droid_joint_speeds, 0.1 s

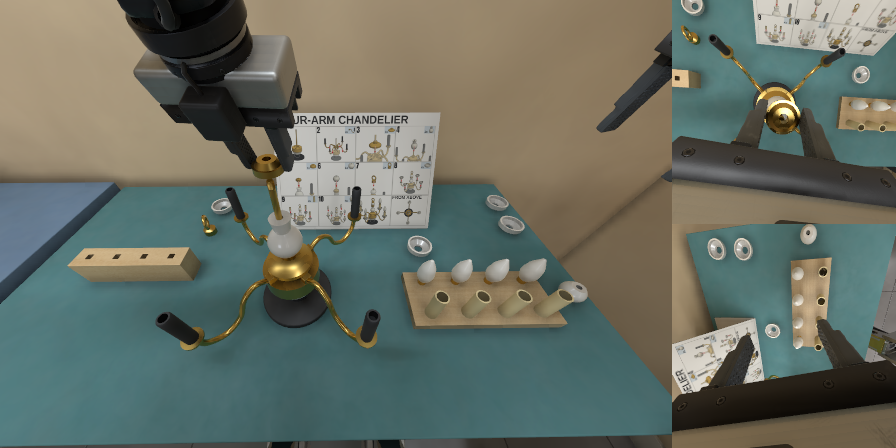R joints 145 72 -110 113 -74 107 -61, 364 -352 356, 20 -8 -98, -97 -18 -19, 76. L joints 131 36 -97 121 -74 83 -103, 372 84 332, 38 -6 -92, -14 -99 1, 39. Torso joints 360. Base. Head 0 46. Camera 121 0 475, 70 0 -72, 0 -100 0

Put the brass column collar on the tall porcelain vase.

[0.00, 0.00, 0.00, 0.00, 0.00, 0.00, 0.00, 0.31, -0.01, 0.01, 0.00, 0.08, -0.01, -0.02, 0.07, 1.00, 0.000, 0.000, 0.000, 0.00, 0.00, 0.00]
